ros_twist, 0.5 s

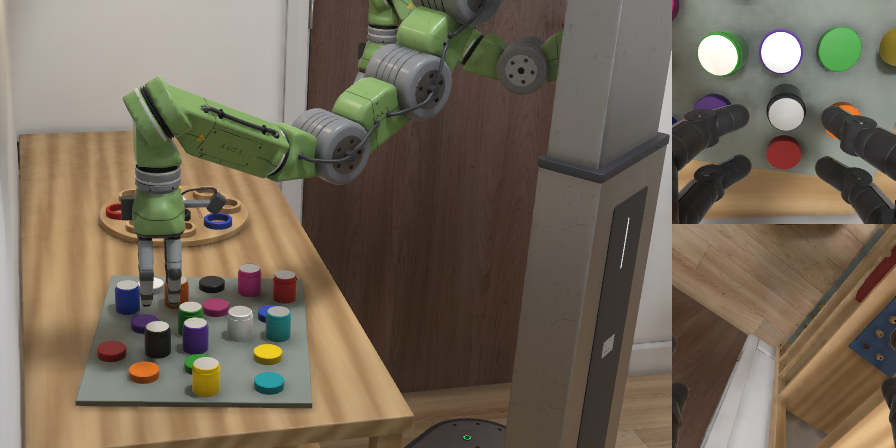R 410 -97 140, 0 0 -100, 0 100 0, 126, tips 18 -74 147, 18 74 147, -18 74 147, -18 -74 147. L 208 717 112, 0 0 -100, -74 67 0, 43, tips 18 30 146, 18 -29 146, -18 -29 146, -18 29 146. Base. Camera -798 1706 802, 54 -75 -39, -80 -60 5

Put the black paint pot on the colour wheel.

right_twist: {linear: {x: 0.000, y: 0.000, z: 0.000}, angular: {x: 0.00, y: 0.00, z: 0.00}}
right_gripper: {position: 0.126}
right_thumb: {thumb_x: 0.000, thumb_y: 0.000, thumb_z: 0.000}
right_index: {index_x: 0.000, index_y: 0.000, index_z: 0.000}
right_middle: {middle_x: 0.000, middle_y: 0.000, middle_z: 0.000}
right_ring: {ring_x: 0.000, ring_y: 0.000, ring_z: 0.000}
left_twist: {linear: {x: 0.003, y: 0.008, z: -0.111}, angular: {x: 0.00, y: 0.00, z: 0.00}}
left_gripper: {position: 0.042}
left_thumb: {thumb_x: 0.000, thumb_y: -0.003, thumb_z: 0.001}
left_index: {index_x: 0.000, index_y: 0.004, index_z: 0.000}
left_middle: {middle_x: 0.000, middle_y: 0.004, middle_z: 0.000}
left_ring: {ring_x: 0.000, ring_y: -0.004, ring_z: 0.000}
cmd_vel: {linear: {x: 0.000, y: 0.000}, angular: {z: 0.000}}
